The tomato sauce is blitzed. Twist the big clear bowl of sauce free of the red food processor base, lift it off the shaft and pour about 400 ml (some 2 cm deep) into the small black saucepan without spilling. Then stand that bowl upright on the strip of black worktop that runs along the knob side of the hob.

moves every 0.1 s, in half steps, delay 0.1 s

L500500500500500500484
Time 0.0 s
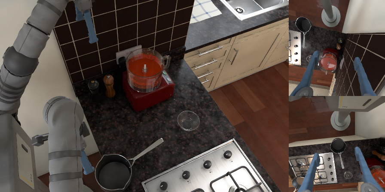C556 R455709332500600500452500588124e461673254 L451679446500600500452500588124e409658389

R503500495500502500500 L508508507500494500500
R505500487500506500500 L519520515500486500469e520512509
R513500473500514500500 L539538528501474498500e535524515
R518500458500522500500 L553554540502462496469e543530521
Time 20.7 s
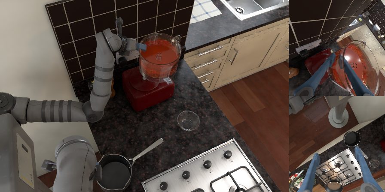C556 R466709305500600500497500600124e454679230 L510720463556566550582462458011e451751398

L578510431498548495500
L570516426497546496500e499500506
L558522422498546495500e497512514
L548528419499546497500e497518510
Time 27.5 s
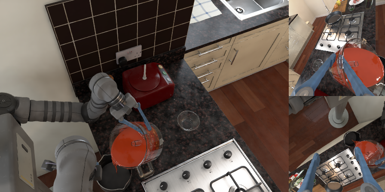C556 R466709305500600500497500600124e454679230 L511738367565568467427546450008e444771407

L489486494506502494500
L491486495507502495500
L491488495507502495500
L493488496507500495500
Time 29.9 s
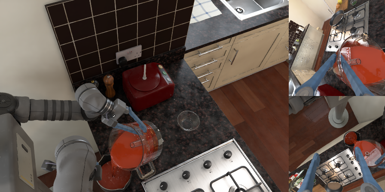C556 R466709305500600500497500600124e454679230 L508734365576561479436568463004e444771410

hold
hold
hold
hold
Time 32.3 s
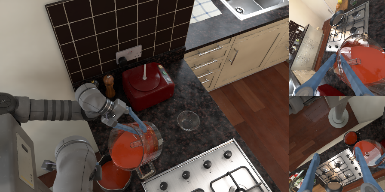C556 R466709305500600500497500600124e454679230 L508734365576561479436568463004e444771410

hold
hold
hold
hold
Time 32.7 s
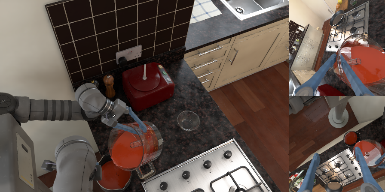C556 R466709305500600500497500600124e454679230 L508734365576561479436568463004e444771410

hold
L498496499502502501500
L498496499504502500500
L496496500508504498500
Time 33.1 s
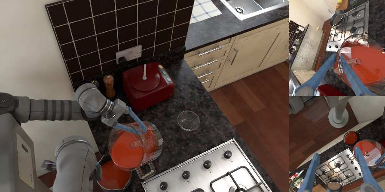C556 R466709305500600500497500600124e454679230 L508734365576561479436568464004e444771410

L496496500508504498500
L496494500508504498500
L496494498508502498500
L495494497506502497500
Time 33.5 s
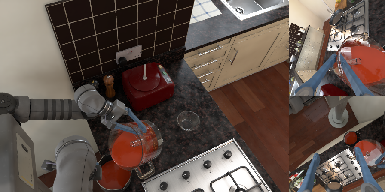C556 R466709305500600500497500600124e454679230 L507734365577560481437572470003e444770411

L493494496507502495500
L491492495506502494500
L491492495506500494500
L489492494506500494500
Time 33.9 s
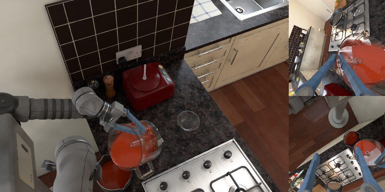C556 R466709305500600500497500600124e454679230 L507734364580558483440576474002e443770412

L491494495505500496500
L493492496
L496494498
hold
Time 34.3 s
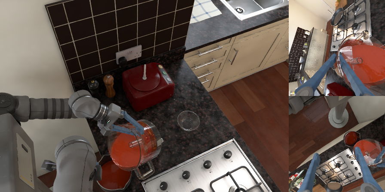C556 R466709305500600500497500600124e454679230 L505733363582556485442578477002e443770413

hold
hold
hold
hold
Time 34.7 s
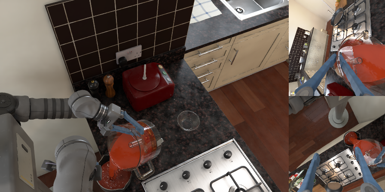C556 R466709305500600500497500600124e454679230 L505733363582556485442578477002e443770412

hold
hold
hold
hold
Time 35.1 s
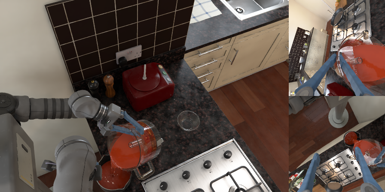C556 R466709305500600500497500600124e454679230 L505733363581556485442578477002e443770412

hold
hold
hold
hold
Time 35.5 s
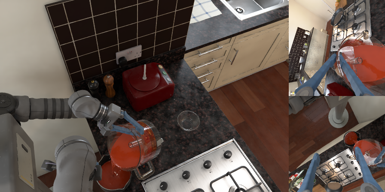C556 R466709305500600500497500600124e454679230 L505733363581556485442578477002e443770412

hold
hold
hold
hold
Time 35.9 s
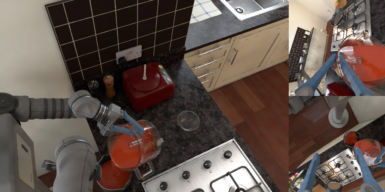C556 R466709305500600500497500600124e454679230 L505733363581556485442578477002e443770412

hold
hold
hold
hold
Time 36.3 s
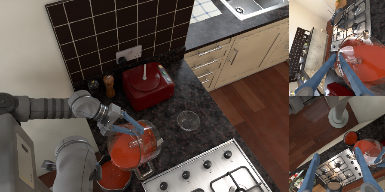C556 R466709305500600500497500600124e454679230 L505733363581556485442578477002e443770413

hold
hold
hold
hold
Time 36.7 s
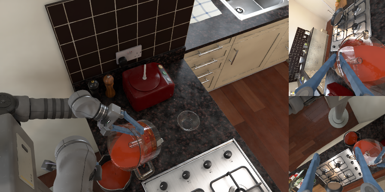C556 R466709305500600500497500600124e454679230 L505733363581556485442578477002e443770413

hold
hold
hold
hold
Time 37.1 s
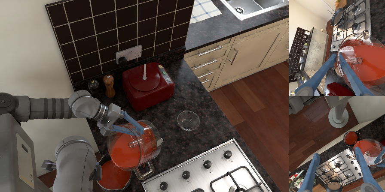C556 R466709305500600500497500600124e454679230 L505733363581556485442578477002e443770413

hold
hold
hold
hold
